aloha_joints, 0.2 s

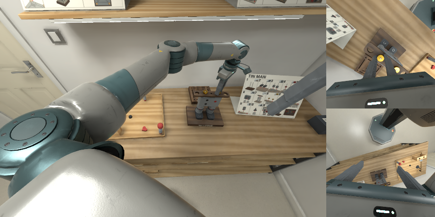R joints 104 36 -63 124 -59 99 -99, 410 -108 1360, -4 19 -98, -26 95 20, 128. L joints 84 11 -91 49 -94 84 -61, 784 112 1033, 0 0 -100, -99 15 0, 27. Torso joints 863. Base. Head 36 51. Camera 119 45 1582, 50 37 -78, 59 -81 0
[1.460, 0.198, -1.584, 0.857, -1.633, 1.471, -1.061, 0.21, 1.818, 0.628, -1.108, 2.166, -1.024, 1.736, -1.719, 1.00, 0.863, 0.000, 0.000, 0.000, 0.634, 0.888]

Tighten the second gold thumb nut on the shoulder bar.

[1.462, 0.197, -1.589, 0.857, -1.629, 1.470, -1.357, 0.13, 1.819, 0.628, -1.108, 2.166, -1.024, 1.736, -1.719, 1.00, 0.863, 0.000, 0.000, 0.000, 0.633, 0.888]
